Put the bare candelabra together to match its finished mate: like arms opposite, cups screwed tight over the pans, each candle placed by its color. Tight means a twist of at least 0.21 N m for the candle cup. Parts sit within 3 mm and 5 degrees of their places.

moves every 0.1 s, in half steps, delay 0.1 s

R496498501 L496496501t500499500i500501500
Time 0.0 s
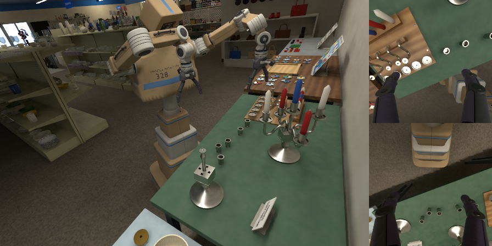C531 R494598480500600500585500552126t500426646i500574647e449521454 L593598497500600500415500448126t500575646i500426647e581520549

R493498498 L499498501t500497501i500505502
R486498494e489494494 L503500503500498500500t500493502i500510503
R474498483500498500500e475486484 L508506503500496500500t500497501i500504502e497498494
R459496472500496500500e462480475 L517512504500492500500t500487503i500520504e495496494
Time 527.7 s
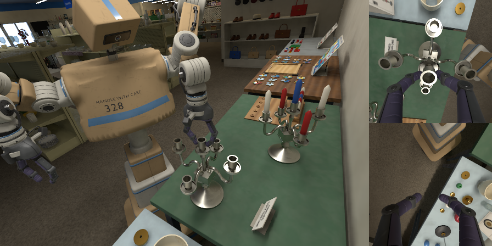C531 R381593344501600500598499480036t500473646i500526646e328513354 L501592369500600500409500541025t500517646i500476647e504497425

Lt500499500i500502500
Lt500502500i500499500
Lt500504500i500497500
L503500503t500509500i500494500
Lt500510500i500494500
Lt500507500i500497500
Li500501500
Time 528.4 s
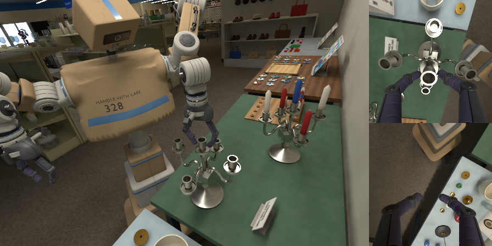C531 R381593344501600500598499480036t500473646i500526646e328513354 L501592369500600500409500541040t500527646i500470647e504497425

hold
hold
hold
L504498502500488500500i500501500e514510495
L506498500500476500500e525516491
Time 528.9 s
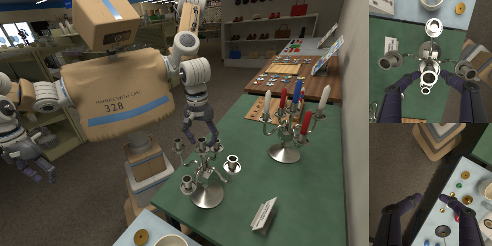C531 R381593344501600500598499480036t500473646i500526646e328513354 L501592369500600500408500540040t500528646i500472647e504497425

L504498502500460500500e529520490
L503498503500446500500e530524489
L500498503500422500500e539534487
L500498503500402500500e532534485
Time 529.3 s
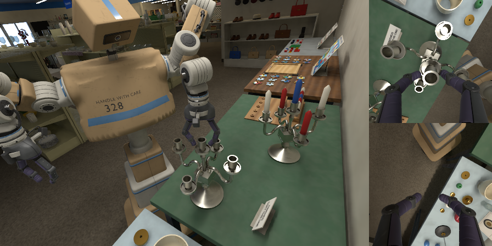C531 R381593344501600500598499480036t500473646i500526646e328513354 L502592369500600500400500508039t500528646i500472647e510501424

L501498504500390500500
L501498504500386500500
L500498503500388500500
L500498503501386499500
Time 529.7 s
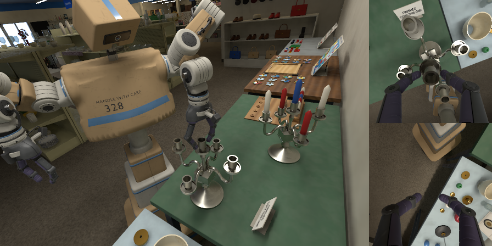C531 R381593344501600500598499480036t500473646i500526646e328513354 L502592369499600500423499436039t500528646i500472647e517506423

L500498503501386499500
L501498504500386500500e503514492
L501498504500388500500e503510495
L501498504500388500500e499506496
